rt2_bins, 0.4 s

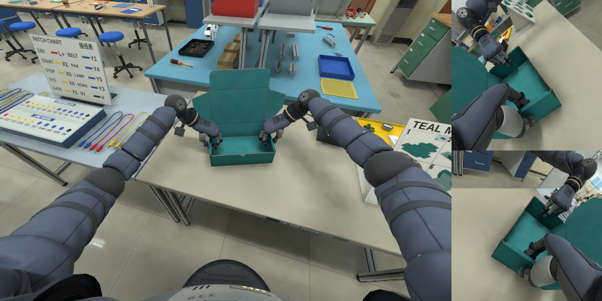R 616 -159 51, 0 0 -100, -11 99 0, 6, tips 15 35 125, 23 56 124, 7 56 124, -10 43 56, -22 42 51. L 589 84 50, -1 0 -100, -10 100 0, 6, tips 15 -36 123, 23 -57 125, 6 -57 124, -10 -43 56, -22 -42 51. Base. Head 2 50. Camera 126 3 586, 64 3 -77, 4 -100 0

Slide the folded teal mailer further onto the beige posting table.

0 128 128 128 128 128 128 201 127 118 129 128 137 129 128 137 129 128 127 130 128 128 128 128 128 128 128 128 128 200 128 138 129 128 119 129 128 119 129 128 128 129 128 128 128 128 128 128 128 128
